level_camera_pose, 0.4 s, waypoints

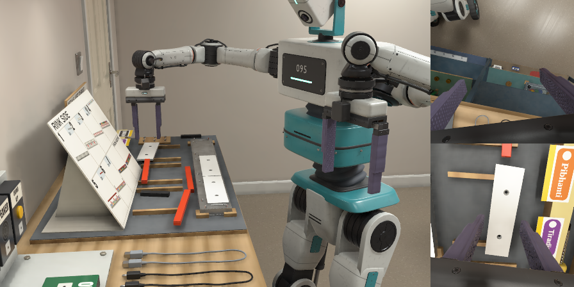R -238 446 1632, 0 100 0, -100 0 0, 62. L 272 351 946, 0 100 0, 44 0 -90, 128. Base. Camera 531, 0 28 96, 100 1 0
R441612658500600500400500500062 L568588487500600500544500410128 B500500500

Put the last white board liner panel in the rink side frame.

R440623658
